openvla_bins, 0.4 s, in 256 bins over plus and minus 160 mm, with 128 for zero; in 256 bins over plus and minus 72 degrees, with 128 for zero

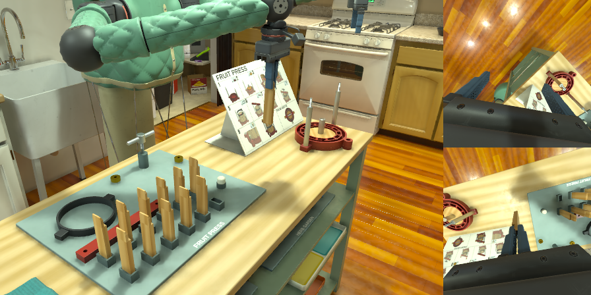R 137 -177 1039, 0 89 45, -60 35 -71, 5. L 553 -495 1543, 0 89 45, -16 45 -88, 110. Base. Camera 615, 0 -89 -45

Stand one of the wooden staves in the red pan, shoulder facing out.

183 84 178 128 129 129 1 128 128 128 128 128 128 255 128 128 128
